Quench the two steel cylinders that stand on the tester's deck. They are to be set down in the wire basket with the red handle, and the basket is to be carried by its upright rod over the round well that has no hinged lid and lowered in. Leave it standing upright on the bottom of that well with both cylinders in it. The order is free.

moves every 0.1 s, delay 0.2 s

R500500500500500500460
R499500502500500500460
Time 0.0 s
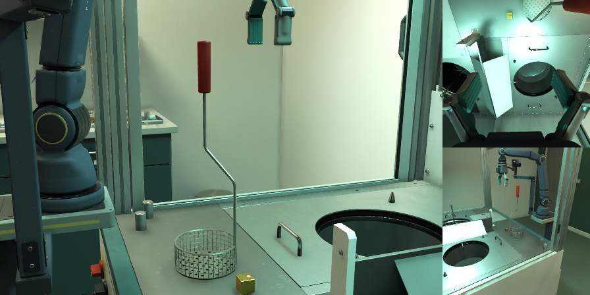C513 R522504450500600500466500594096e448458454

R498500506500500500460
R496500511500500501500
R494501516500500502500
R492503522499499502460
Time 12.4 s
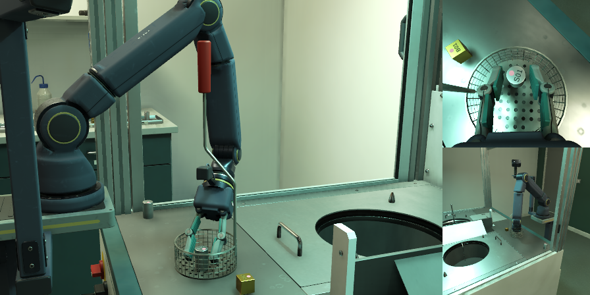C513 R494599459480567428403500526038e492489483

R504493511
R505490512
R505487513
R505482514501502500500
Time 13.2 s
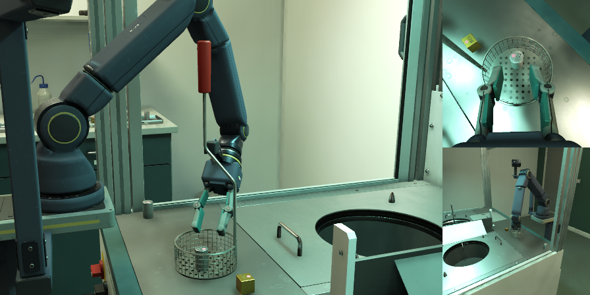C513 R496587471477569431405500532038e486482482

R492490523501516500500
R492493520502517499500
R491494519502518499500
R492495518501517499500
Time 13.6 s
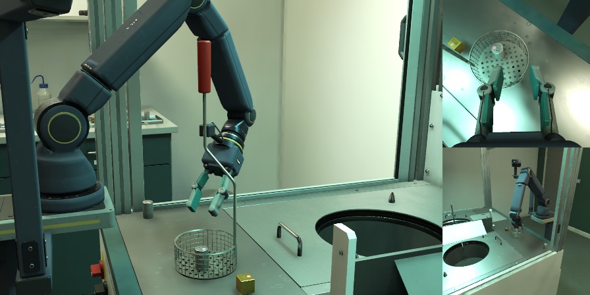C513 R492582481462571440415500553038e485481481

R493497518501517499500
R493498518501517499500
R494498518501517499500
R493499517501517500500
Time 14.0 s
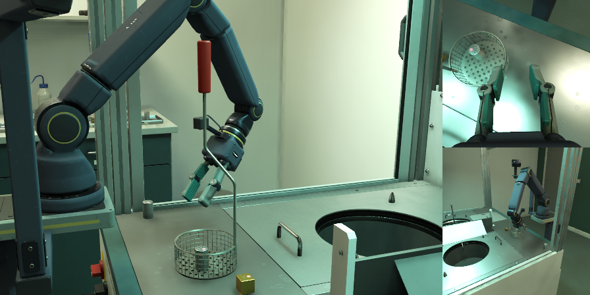C513 R489580489450573453432501574038e485481481

R493500515501518500500
R493501515501518499500
R493501514501517499500
R493501514501517499500
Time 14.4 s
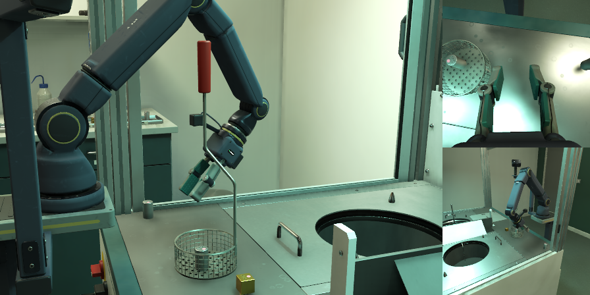C513 R486580496440574469455500589038e486481480

R493500513501517499500
R493500513500517499500
R493501514500517499500
R493501515501517499500e499496493
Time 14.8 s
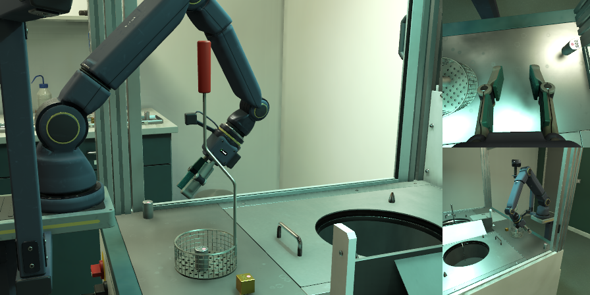C513 R482580502435575486479500598038e485479478

R493501515501517499500e498496492
R491501515500517499500
R489501517500517499500
R486503520500517499500
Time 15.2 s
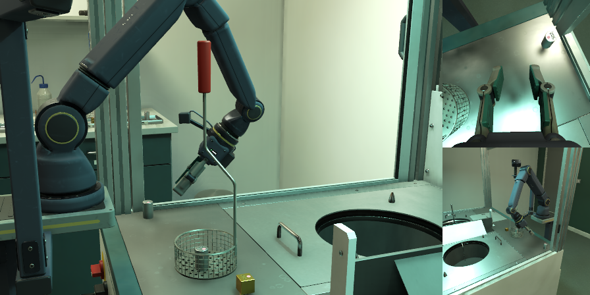C513 R479581509435576504506500600038e484477475

R483506521500516499500
R480509519500513499500
R479513517500511499500
R480516515500509499500
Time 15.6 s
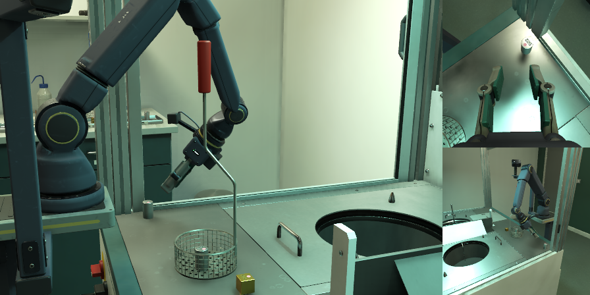C513 R471583518439577518529500596038e482476476

R481517512500506499500
R483517509500504500500
R486517508
R490515506
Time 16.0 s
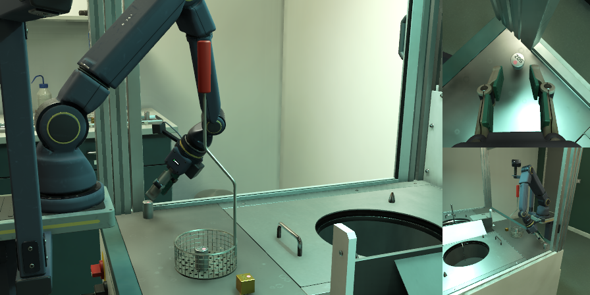C513 R462591523442578524539501592038e484479480

R492513504
R494511502
R495509502
R497507501
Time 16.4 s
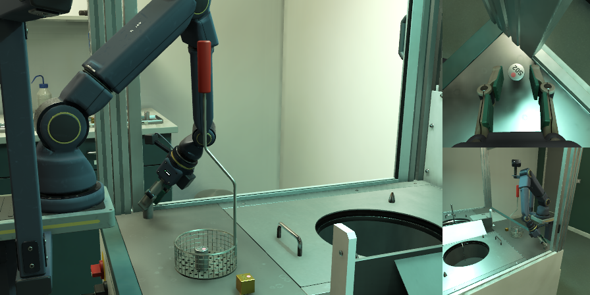C513 R458597525442577524539500592038e487484483

R499504501
hold
hold
hold
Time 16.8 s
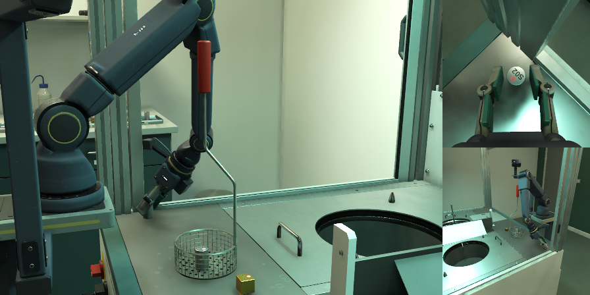C513 R457599526442577524539500592038e488486484

R500500500500500500462
hold
hold
hold
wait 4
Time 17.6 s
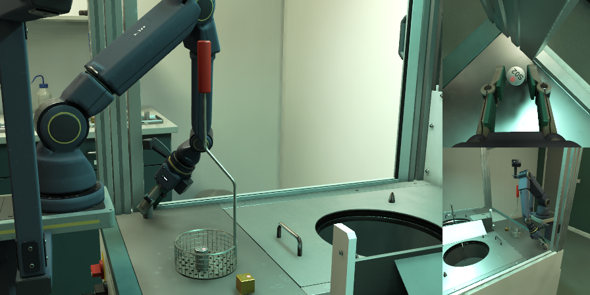C513 R457599526442577524539500592024e488486484

hold
hold
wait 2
R501498499
R502494498
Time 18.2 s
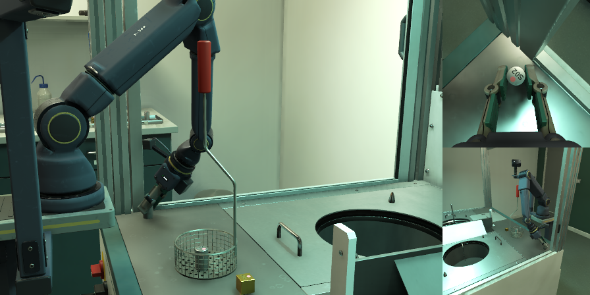C513 R457599526442577524539500592024e488486484

R503489497500499500500
R505484496500498500500
R509480493500495500500
R514478490500492500500
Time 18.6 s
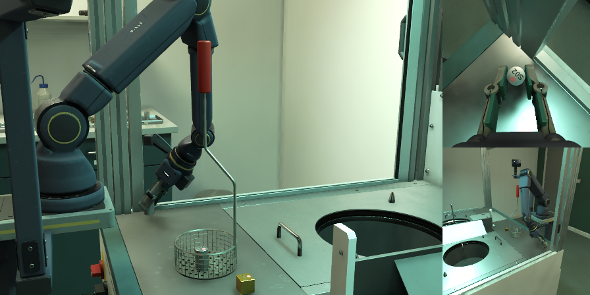C513 R459595524442578524538500593024e485482482

R518480489500487500500
R520484489500484500500
R519487489500483501500
R518489489500483501500
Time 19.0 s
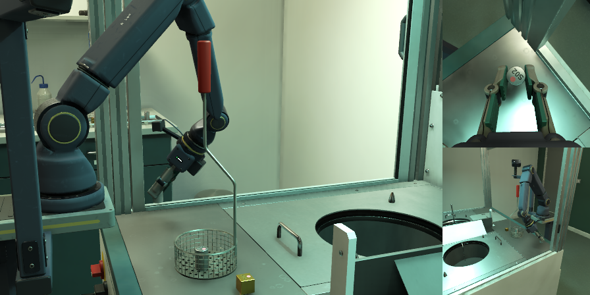C513 R467586520439578513520500598024e481477480

R516492488500483500500
R515495487500483500500
R514497487500482500500
R513499487500482500500
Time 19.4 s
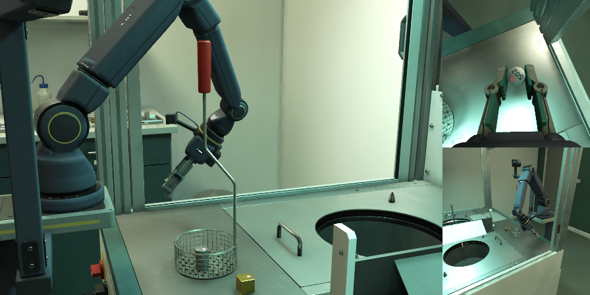C513 R474582514437577497494500600024e482478481

R513500487500483500500
R513500487500483500500
R512499486500483500500
R511499486500483500500
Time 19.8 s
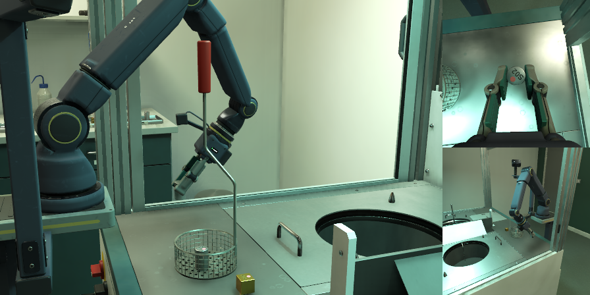C513 R480582508440577480468500595024e484480483

R512500486500483499500
R512500485499483499500
R511499484499483500500
R511499483500483500500
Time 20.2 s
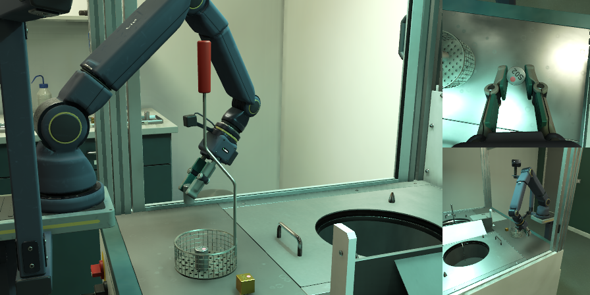C513 R486582502448578465444500583024e484481484

R511500482500483500500
R511500481500483500500
R510500479500483500500
R510500477500483500500
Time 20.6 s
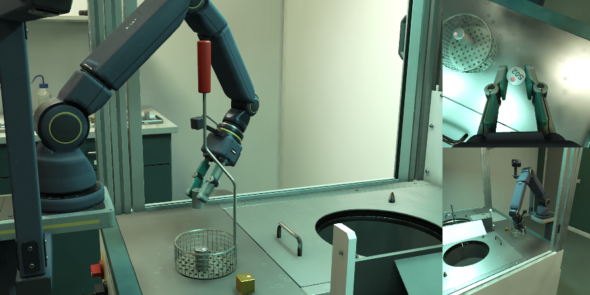C513 R491582494459578452424500565024e484481483

R511501474500483500500
R511502473500483500500
R512503473499484500500
R511505474499486499500
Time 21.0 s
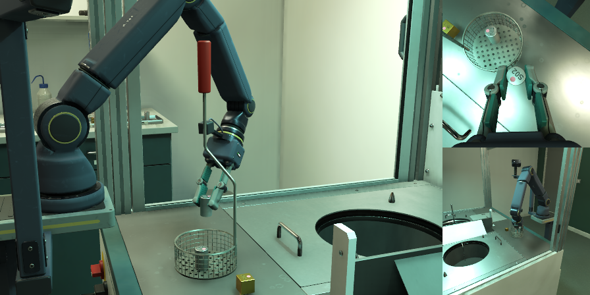C513 R496582483472578444410499543024e482478481

R505509479500490499500
R499512484500493500500
R496512489500496500500
R495510494
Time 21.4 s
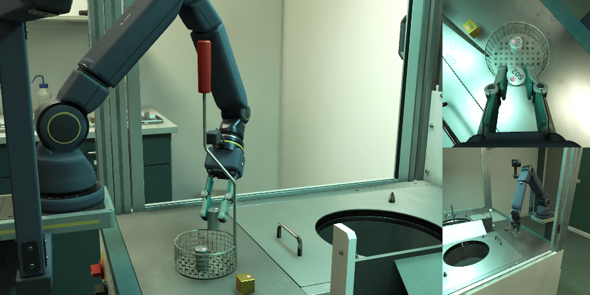C513 R499586473483578439404500527024e483478479

R496507497
R498504498
R499502499
hold
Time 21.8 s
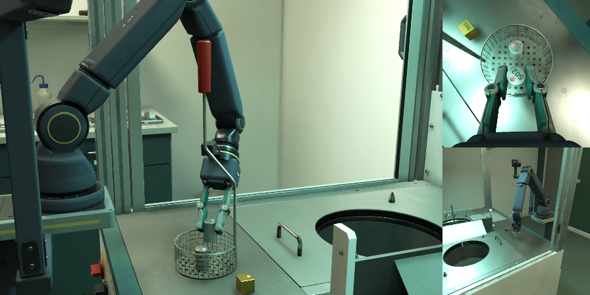C513 R497590471483578439404500526024e484479480

hold
R500500500
R500502500
R500505500
R500506499
R499507498
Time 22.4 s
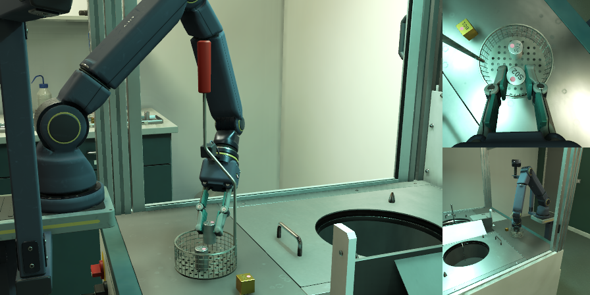C513 R497591471483578439404500526024e485480480

R499509497
R498508496
R497506494
R498506493
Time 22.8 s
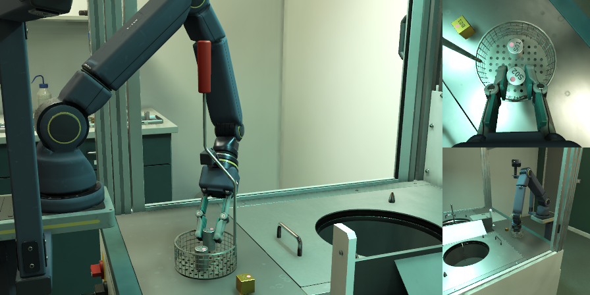C513 R497595470483578439404500526024e486482481

R499505493
R499504495
R500504497
R500503498
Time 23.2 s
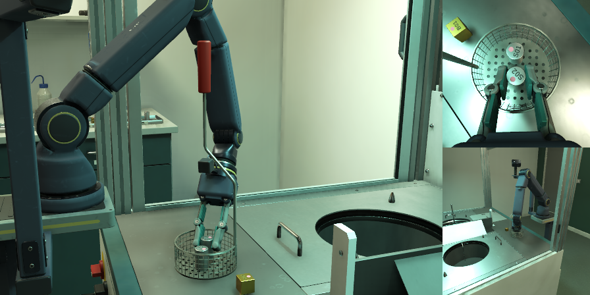C513 R496597467483578439404500526024e488483481

hold
hold
R500501500500499500514
R500501500500499500510
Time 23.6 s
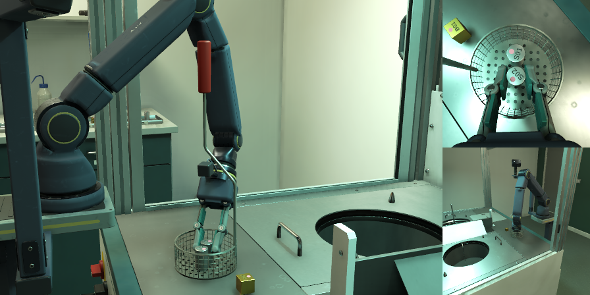C513 R496598466483578439404500526024e488484481

hold
hold
hold
hold
